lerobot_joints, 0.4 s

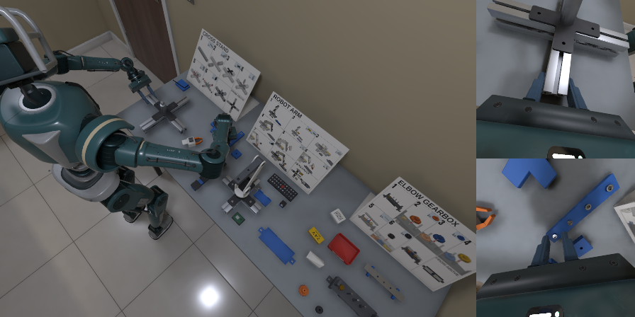R joints 68 64 -96 89 -101 63 -17, 446 -389 40, 3 -1 -100, 72 -70 2, 24. L joints 53 36 -79 67 -61 61 -94, 470 114 24, -16 -72 -68, -98 22 0, 40. Torso joints 465. Base. Camera -97 -740 1158, 41 20 -89, 53 -85 5
{"right_j1.pos": 68.4, "right_j2.pos": 63.6, "right_j3.pos": -96.2, "right_j4.pos": 89.1, "right_j5.pos": -101.2, "right_j6.pos": 63.1, "right_j7.pos": -17.1, "right_grip.pos": 22, "left_j1.pos": 53.0, "left_j2.pos": 35.9, "left_j3.pos": -79.4, "left_j4.pos": 66.6, "left_j5.pos": -61.0, "left_j6.pos": 61.0, "left_j7.pos": -94.3, "left_grip.pos": 36, "t1.pos": 465.0, "forward.pos": 0.0, "left.pos": 0.0, "turn_left.pos": 0.0}

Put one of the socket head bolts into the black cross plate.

{"right_j1.pos": 67.0, "right_j2.pos": 62.0, "right_j3.pos": -95.9, "right_j4.pos": 85.9, "right_j5.pos": -99.3, "right_j6.pos": 63.1, "right_j7.pos": -19.3, "right_grip.pos": 22, "left_j1.pos": 53.2, "left_j2.pos": 35.8, "left_j3.pos": -79.5, "left_j4.pos": 66.4, "left_j5.pos": -60.9, "left_j6.pos": 61.3, "left_j7.pos": -94.0, "left_grip.pos": 25, "t1.pos": 464.8, "forward.pos": -0.1, "left.pos": -0.1, "turn_left.pos": 0.0}
